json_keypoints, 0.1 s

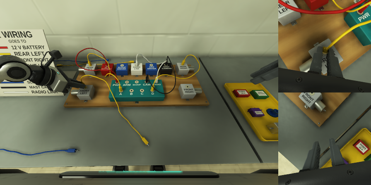R 362 -395 201, 17 26 -95, 84 -54 0, 21. L 427 268 88, 42 -40 -81, -70 -72 0, 11. Base. Head 0 53. Camera 112 0 451, 60 0 -80, 0 -100 0
{"right": {"points": [342.0, -426.0, 315.7, 344.7, -384.2, 201.4, 379.1, -406.5, 201.4]}, "left": {"points": [377.3, 315.8, 185.9, 416.6, 256.4, 88.1, 438.3, 278.6, 88.2]}, "base": [0.0, 0.0, 0.000], "head": [0.000, 0.929]}

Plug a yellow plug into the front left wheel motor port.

{"right": {"points": [343.3, -425.7, 315.8, 345.8, -383.9, 201.5, 380.2, -406.3, 201.4]}, "left": {"points": [378.5, 314.4, 172.7, 420.6, 259.3, 74.2, 434.5, 273.6, 74.2]}, "base": [0.1, 0.0, 0.000], "head": [0.000, 0.928]}
